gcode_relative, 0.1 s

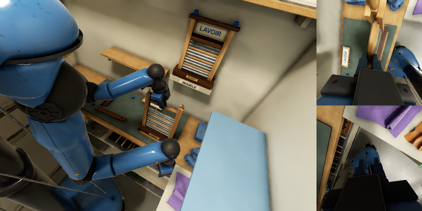R 320 -385 981, 0 0 -100, -58 -82 0, 26. L 519 -185 1153, 30 -13 -94, -93 -28 -26, 16. Base. Camera 39 -481 1696, 59 40 -70, 67 -73 15

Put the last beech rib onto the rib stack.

T2 G91 G1 X0.4 Y-0.9 Z-10.5 A0.2 B0.3 C0.0 S0.4
